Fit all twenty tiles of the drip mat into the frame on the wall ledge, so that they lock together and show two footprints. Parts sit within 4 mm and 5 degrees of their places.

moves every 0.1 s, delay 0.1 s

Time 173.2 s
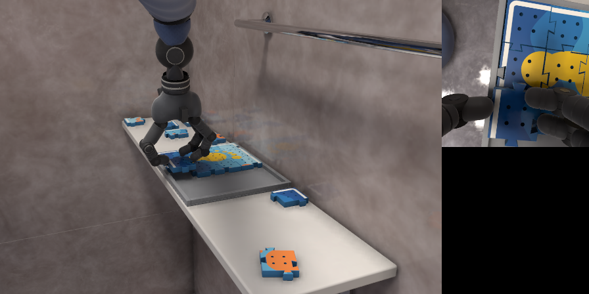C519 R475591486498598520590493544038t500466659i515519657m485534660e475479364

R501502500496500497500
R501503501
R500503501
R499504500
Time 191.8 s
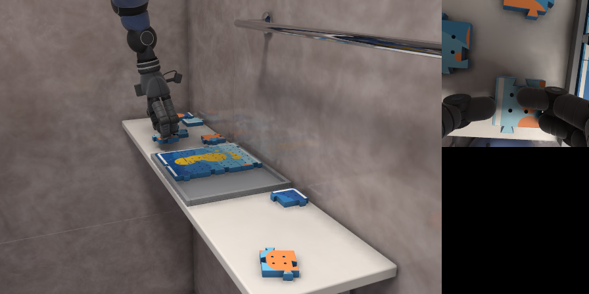C519 R461592536519598499542491410032t500469659i515510657m485536662e467443452

hold
hold
R498502500499501502500
R497506500499502504500
R498509500
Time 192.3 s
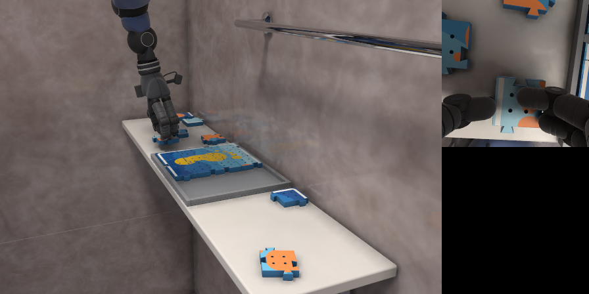C519 R461592536518598498542490410032t500469659i515510657m485536662e467444452

R499508500500500502500
R499505500500500501500
R499503500
R498501500
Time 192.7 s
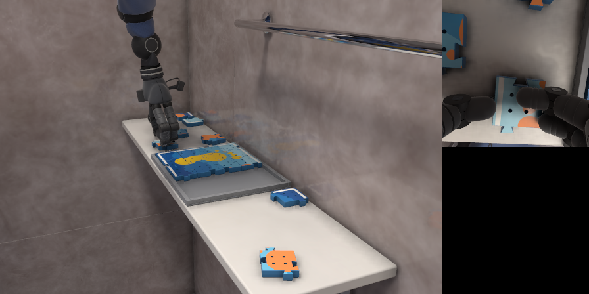C519 R461596536514599497541492409032t500469659i515510657m485536662e469448452

hold
R499499500
Rt500509497
Rt500507498m500487495
R499498500t500502499m500495498
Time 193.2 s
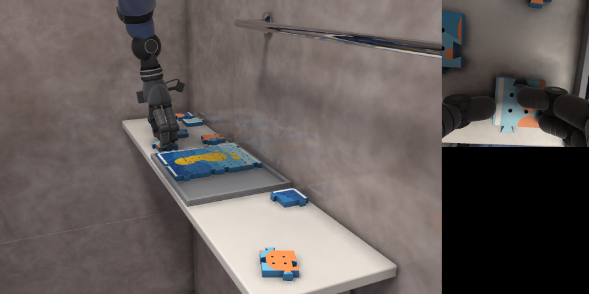C519 R461597536514599497541492409032t500469659i515510657m485536662e469448452

Rt500499500i500501500m500501501
R499497500t500498499i500502500m500503504
R499495501t500496500i500504500m500502505
R499493501t500493501i500515502m500508513
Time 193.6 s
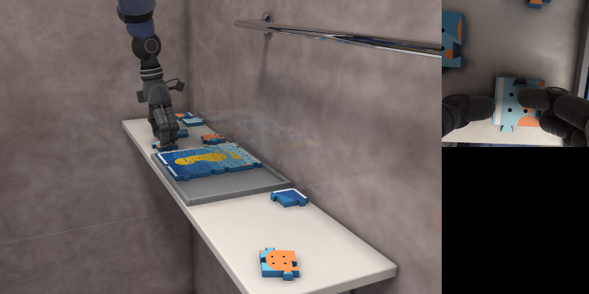C519 R461596536514599497541492409035t500467659i515511657m485538664e469448452

R499492500t500494503i500523506m500504509
R499489500i500521506m500503505
R500486501500501500500t500499502m500498497
R499483502499508502500i500506502m500496494
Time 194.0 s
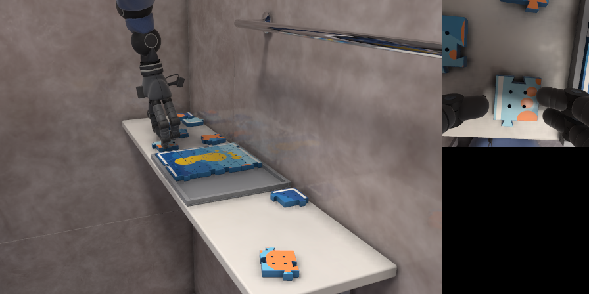C519 R461592536514599497541492409055t500461661i515533662m485543674e468446451

R499482502497517505500t500501500m500495491
R500488501497526508500m500496493e504508499
R500496502497532511500e509518495
R501500502498534512500
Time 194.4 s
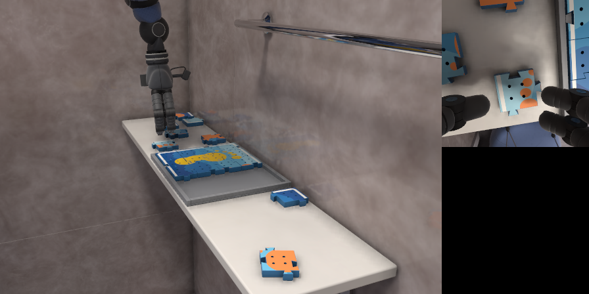C519 R461587536504600492514491401052t500462662i515536663m485537665e469445450

R501501501500535512500
R501500500502535512500
R500501500503535512500
R499501500504535511500
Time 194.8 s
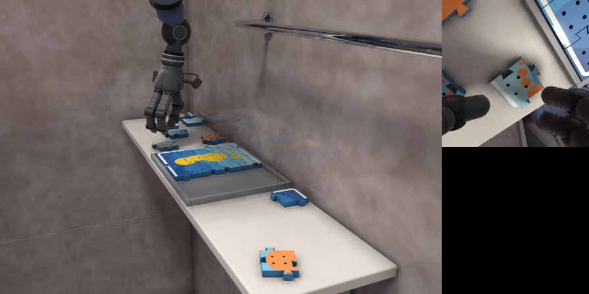C519 R461587537483598496465490407052t500462662i515536663m485537664e475457441

R499501500506535510500e517536449
R499501499508534509500
R499501499508532508500
R499502499508528507500
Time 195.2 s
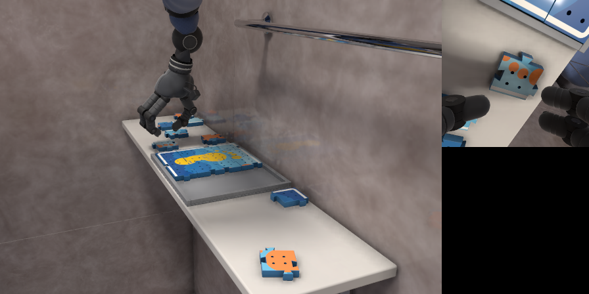C519 R461588537472595517425489435052t500462662i515536663m485537664e482471421

R498502500507521504500
R498504500505513502500
R498505501503506501500
R498504501
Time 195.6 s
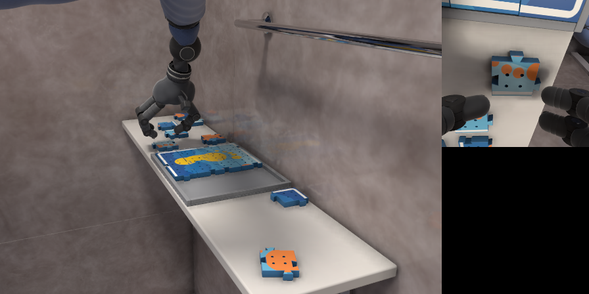C519 R461590537473591532411489457052t500462662i515536663m485537664e484483405

hold
R499499500500500500500
hold
hold
R499503500500499500500
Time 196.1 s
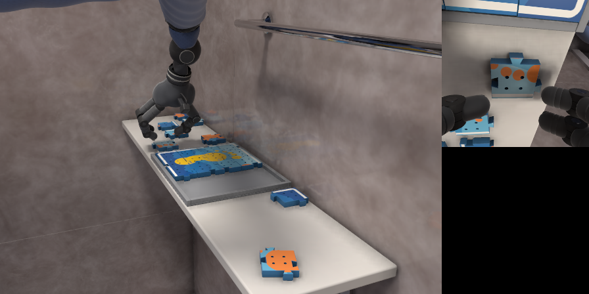C519 R461591537473591533410489458052t500462662i515536663m485537664e484484403

R499508500500498500500e500502503
R499509500e500503503
R499508500500499500500
R499506500
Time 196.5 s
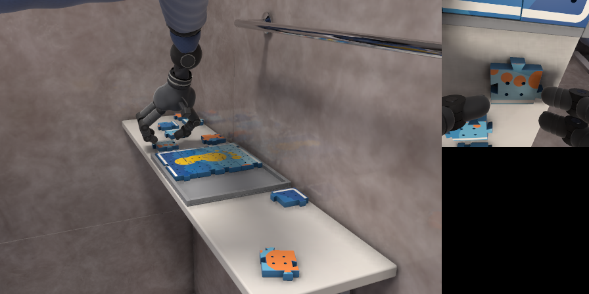C519 R461594537473591532411489456052t500462662i515536663m485537664e484485404

R499505500
hold
hold
hold
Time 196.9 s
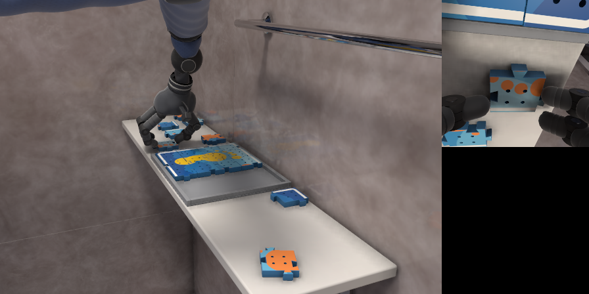C519 R461596537472591532411489456052t500462662i515536663m485537664e484486404

Rt500508497i500492497m500492496
Rt500511497i500489497m500488496
Ri500489497
Rt500496502i500503500m500490499
Rm500494500
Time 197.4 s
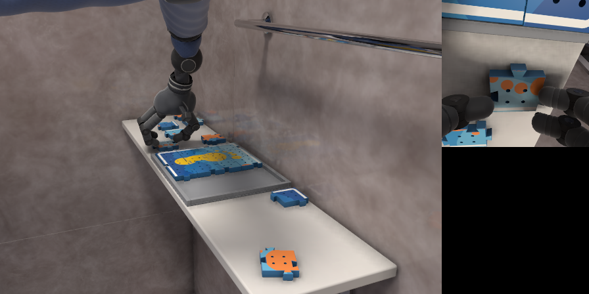C519 R461596537472591532411489456041t500466661i515533662m485527661e484486404

Rm500495500
Rt500501498i500500499m500499499
Rt500507495i500496498m500497498
Rt500508497i500493498m500497500
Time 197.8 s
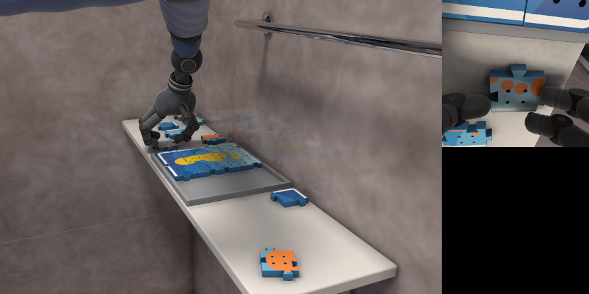C519 R461596537472591532411489456043t500463662i515535662m485521660e484486404

Rt500511499i500489499
Rt500501499i500498499m500499500
Rt500504497i500494497m500497498
R499499501t500507495i500491495m500495496
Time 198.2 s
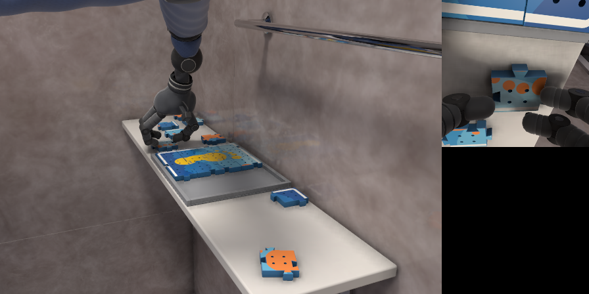C519 R461596537472591532411489456037t500467661i515535662m485519660e484486404

R499497501
R499496501t500510496i500488495m500494498
R499495501i500487495
R499493500i500486495
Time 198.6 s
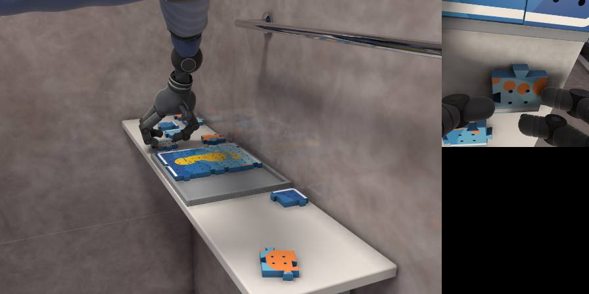C519 R461595537472591532411489456034t500468658i515535661m485514656e484486404

R499491500t500510496m500498500
R499489500
R499489500
R499491500
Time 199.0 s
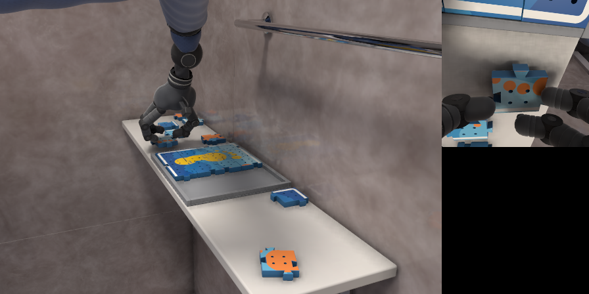C519 R461592537472591532411489456032t500468659i515536661m485510656e484484404

hold
hold
Rt500510496i500485495m500499501
hold
R499496500
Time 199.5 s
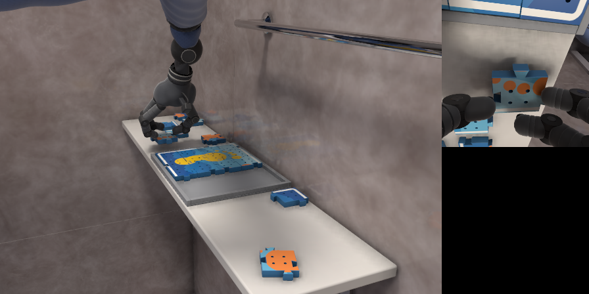C519 R461590537472591532411489456032t500468659i515536661m485510656e484483404

R501491499500502500500
R508489493500507500500
R519492483500515500500
R529495475500522500500e497505459
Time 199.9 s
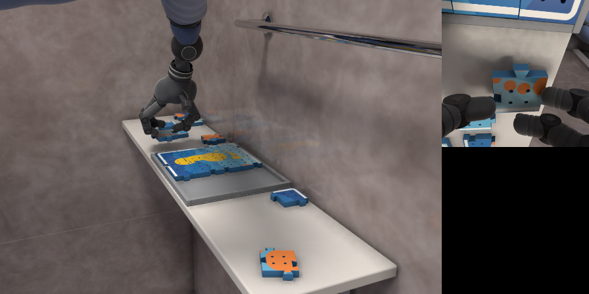C519 R463588536474591533409489460031t500468659i515536662m485509657e484483401

R533497470500527500500e494505458
R535497469500529500500e493507456
R535499470500530500500e492507460
R536498470500530500500
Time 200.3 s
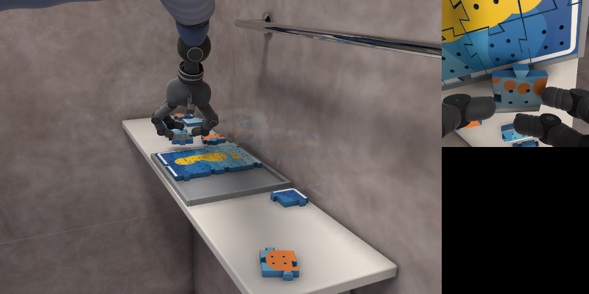C519 R477587524487591541401488495031t500468659i515536662m485509657e481485383

R537500469499530500500
R537499469499529500500
R537500467500530500500
R537499468500530500500e493502478
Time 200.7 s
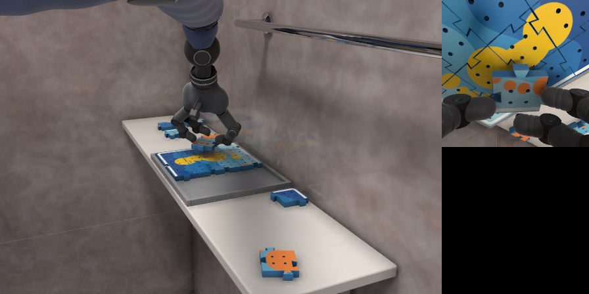C519 R494587511505591542409487539031t500468659i515536662m485509657e478487369

R536499470499530499500e495498485
R536499472499529499500e496499489
R536499471499529500500
R533498472500526500500
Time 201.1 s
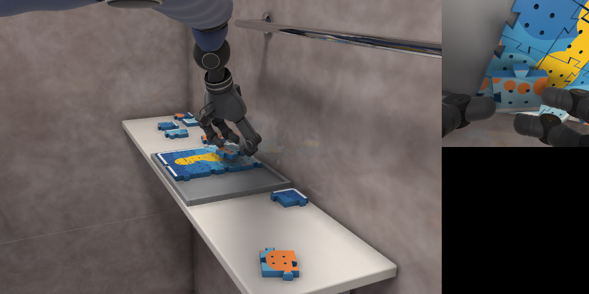C519 R510587497522591536434487574031t500468659i515536662m485509657e475487361

R526500478500521499500
R518504485499515499500
R507506494499507499500
R500506499
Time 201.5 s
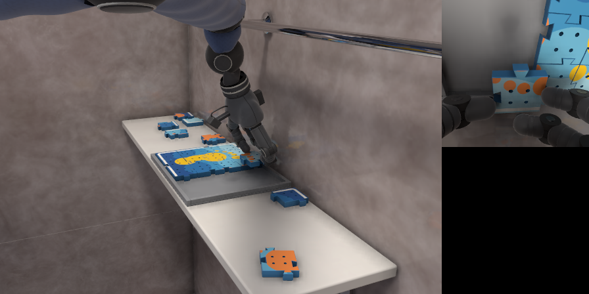C519 R523588486532591527461486591031t500468659i515536662m485509657e475488359

Ri500484494
hold
R499499501
R499499501
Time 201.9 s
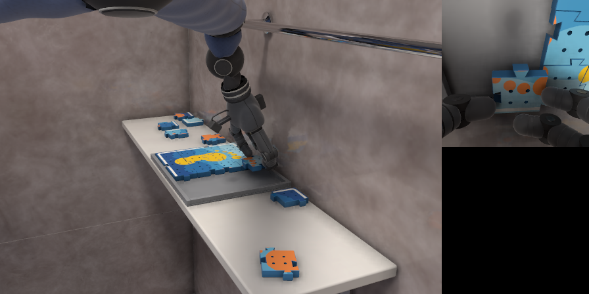C519 R523590486533591526462487592031t500468659i515536662m485509657e475489360

hold
hold
R498498501
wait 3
R499499500499502501500
R499500499499503501500
R499501499
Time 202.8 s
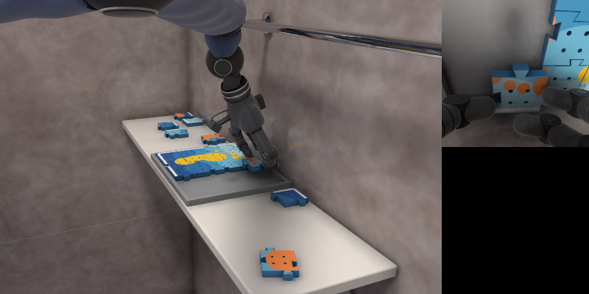C519 R523590486533591526463487592031t500468659i515536662m485509657e475489360

R499503499e500502499
R499503500e500502499
R499503501e500503499
R498504500e500505499
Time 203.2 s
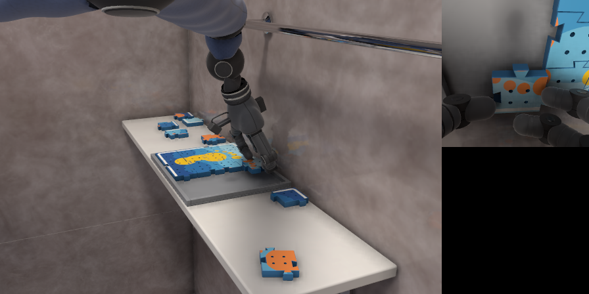C519 R523592486533591525464487593031t500468659i515536662m485509657e475489361

R499503500e500503500
R499501500
hold
hold
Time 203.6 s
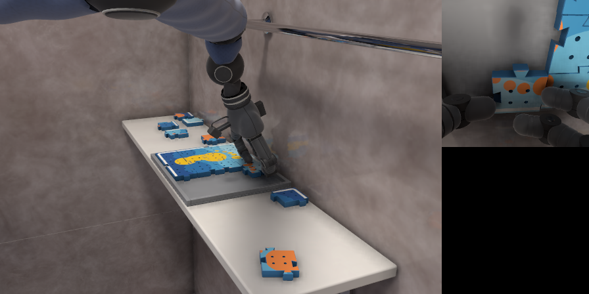C519 R523594485533591525464488593031t500468659i515536662m485509657e475489361

hold
R499498501t500507498i500488496
R499497501t500502499i500496499
R499496500t500499500i500501501m500501500
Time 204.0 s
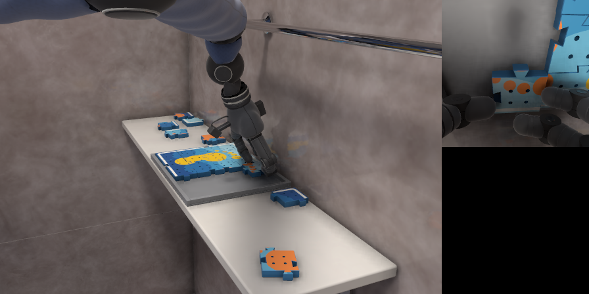C519 R523594486533591525464488593031t500468659i515536662m485509657e475489361

R499494500t500498500i500502504m500502500
R499493500t500496500i500504506m500504500
R499491500t500493501i500509514m500516502
R499488500t500494503i500504510m500523506
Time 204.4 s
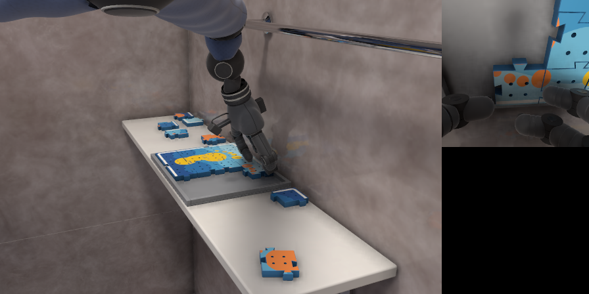C519 R523592485533591525464487593037t500466659i515539667m485512657e475488361

R499485497500498501500i500503505m500522506
R501487483499491501500t500499501i500497496
R503490467498482501500t500501500i500496493m500507502
R503494454497476501500t500501500i500497492e479499455
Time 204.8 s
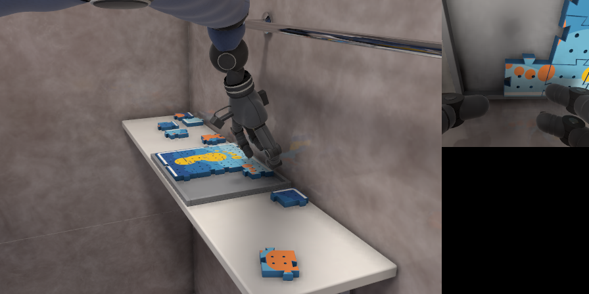C519 R524587480530592527456488589054t500461662i515542672m485535663e473487357

R502498448496473501500i500496493e477499455
R501500446496471501500e477500459
R501500446496471501500e478500464
R501500448496472501500
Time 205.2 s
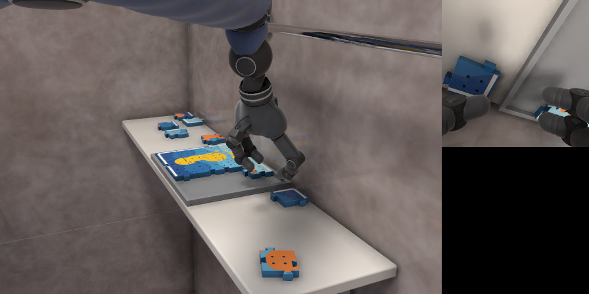C519 R525587459517594531424492565052t500462662i515537664m485536664e464486338

R501501448496471500500
R502499448496471500500
R502498449496471499500
R502498449495471498500e490493488
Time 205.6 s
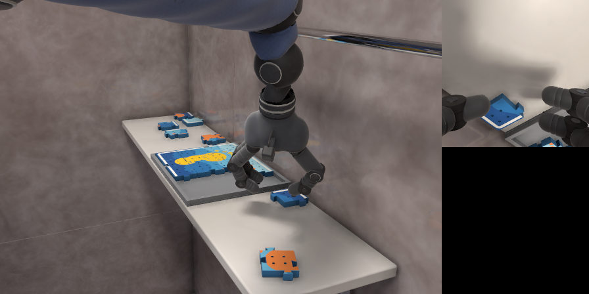C519 R525587436504595531404494528052t500462662i515537664m485537664e456486327

R502498449495471498500e492492491
R503498450496472498500e494494494
R504498451496472498500e495495495
R504499456496476498500e496496496
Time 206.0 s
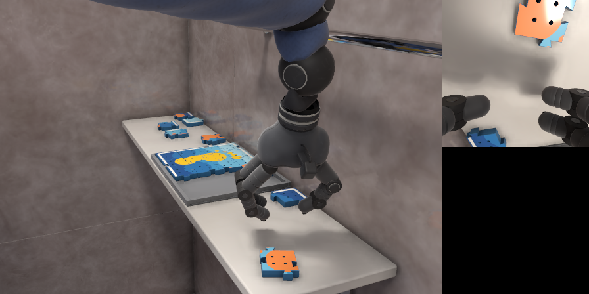C519 R526587414495596526401498486052t500462662i515537664m485537664e451483321

R503500465497481498500e498498498
R502504479498488498500e500500500
R501505491498494499500
R500503497
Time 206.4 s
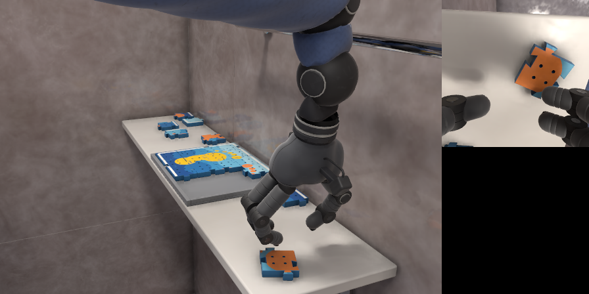C519 R527589401491597522407500463052t500462662i515537664m485537664e448482318

R500500500
hold
hold
R500503500
R501508500500500499500
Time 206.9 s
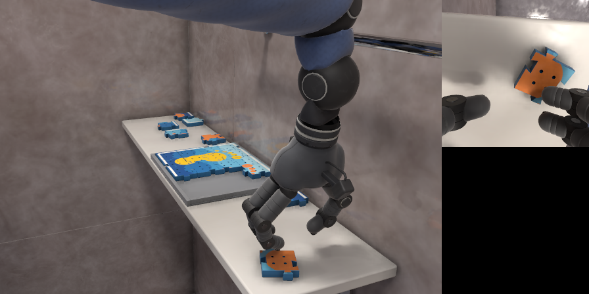C519 R528590401491597521407500462052t500462662i515537664m485537664e449482319

R501510500
R501508501
R500505502
R499502502
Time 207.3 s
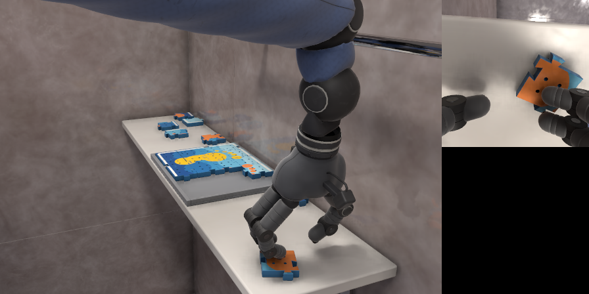C519 R529594400492597521408500462052t500462662i515537664m485537664e450484320

R498501502
R496501504
R493501507
R491501509i500502502
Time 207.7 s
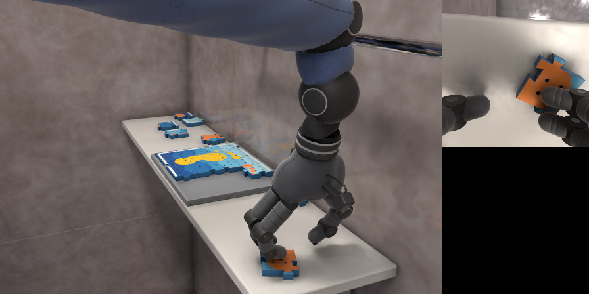C519 R528595401492598520407500462051t500462662i515536663m485537664e450484320

R492500508i500503502
R494500506
R496497503i500504503
R497494501
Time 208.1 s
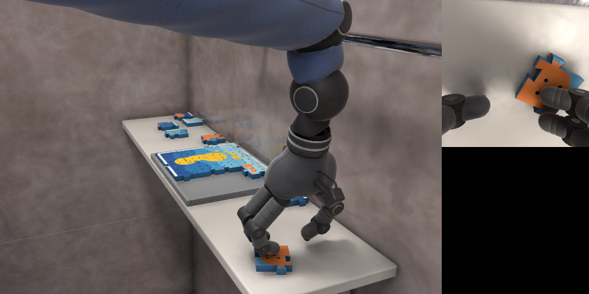C519 R526595404492598520408500462051t500462662i515535662m485537664e450484320

R498490500i500504502
R498488500i500501500
R499491500i500499499
hold
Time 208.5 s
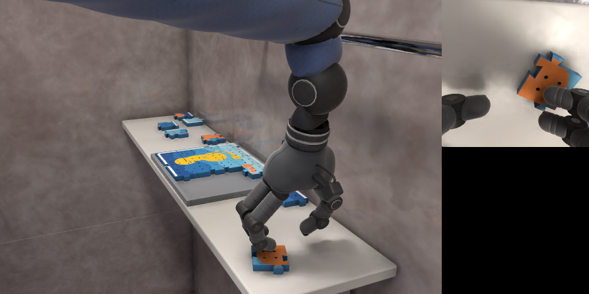C519 R525592404492597521407500462053t500462662i515539665m485537664e449483319

R499498501
Ri500499499
R498497501
R499492500
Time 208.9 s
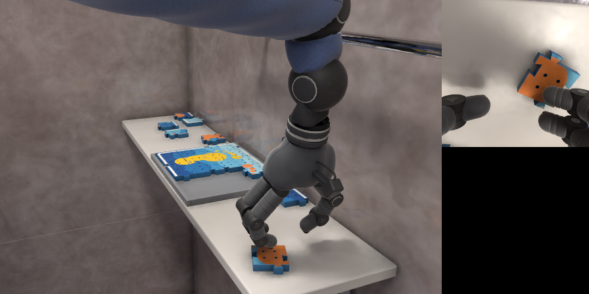C519 R526591404492597521407500462052t500462662i515537664m485537664e449483319

R499487499500502500500
R498485499498511500500e498495499
R495488498495521499500
R494492498493530499500
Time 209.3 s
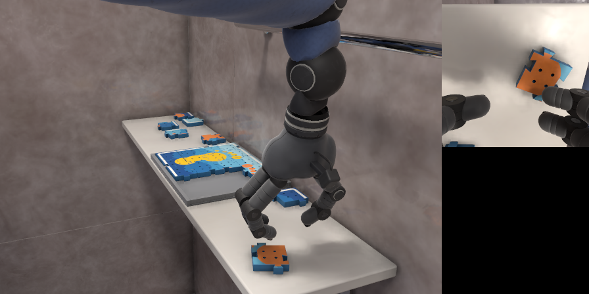C519 R525587404494598520404500473052t500462662i515537664m485537664e448482318

R492498497492534501500
R492501497492536502500e505499506
R492502498492536503500e507488510
R492501497492537504500e509487513
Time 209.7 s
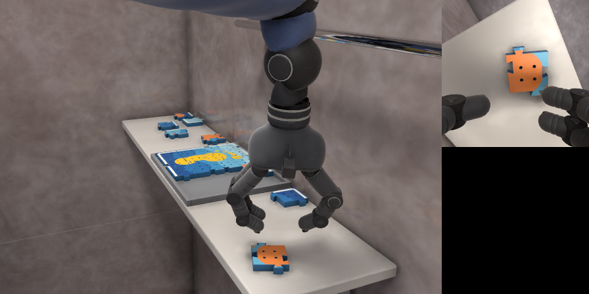C519 R523587402500600510403498523052t500462662i515537664m485537664e448482317

R493499498493537505500e511491515
R493501497494537506500e511489516
R494500497495536507500e511490516
R493500496495536507500e509497512
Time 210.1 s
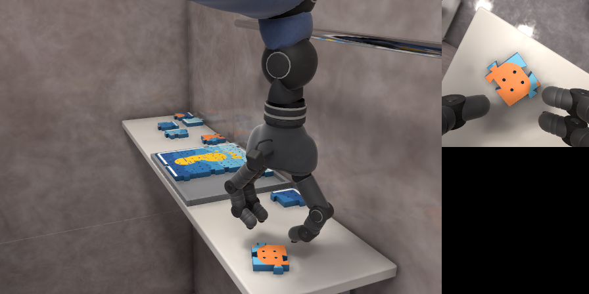C519 R520588400495600501429496570052t500462662i515537664m485537664e451476323

R493500496496536508500e508497511
R493501496498535508500e504496506
R494501495499535508500e501500501
R494502495500529507500
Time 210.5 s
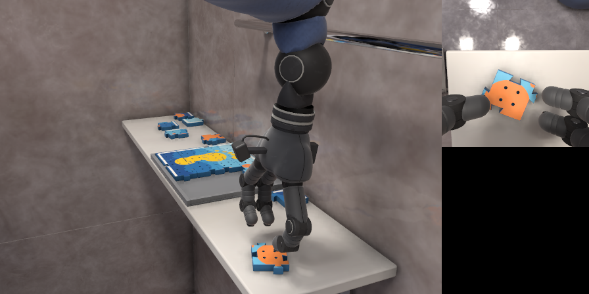C519 R517589398484599502475494597052t500462662i515537664m485537664e453474326

R496502496500522505500
R497504498500514503500
R497505500500507502500
R498503501
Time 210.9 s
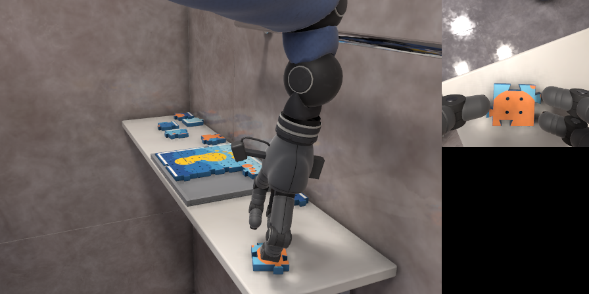C519 R516591397479598508504493600052t500462662i515537664m485537664e452476324

R499500501
hold
hold
R499502500
R499506501
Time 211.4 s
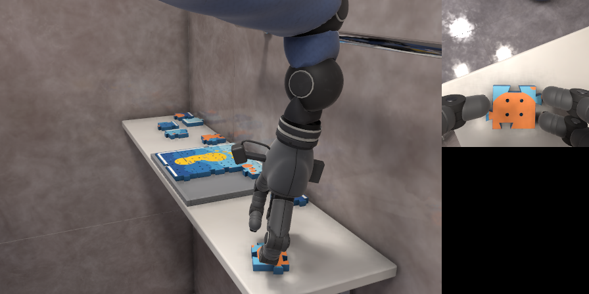C519 R516592397479597508505493600052t500462662i515537664m485537664e453477324

R499508501500500499500
R499508501
R499506501
R499504501
